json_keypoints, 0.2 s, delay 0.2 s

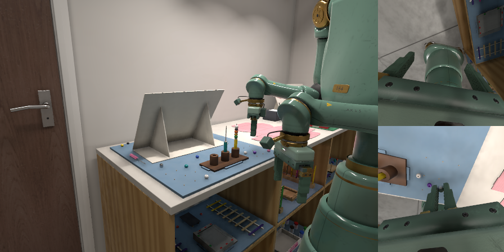R 281 -296 891, 0 0 -100, -50 -87 0, 13. L 334 100 847, 0 0 -100, 0 -100 0, 110. Base. Camera 657 617 1142, -9 -97 -23, -100 9 0
{"right": {"points": [280.8, -296.1, 1011.5, 289.5, -282.1, 891.5, 273.3, -310.4, 891.4]}, "left": {"points": [334.4, 99.7, 967.5, 334.4, 34.8, 847.5, 334.4, 164.8, 847.5]}, "base": [0.0, 0.0, 0.000]}

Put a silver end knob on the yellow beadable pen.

{"right": {"points": [302.7, -279.7, 1043.0, 306.5, -264.4, 923.1, 299.7, -293.4, 922.9]}, "left": {"points": [334.4, 99.4, 967.6, 334.4, 34.4, 847.6, 334.4, 164.4, 847.6]}, "base": [0.0, -0.1, 0.000]}
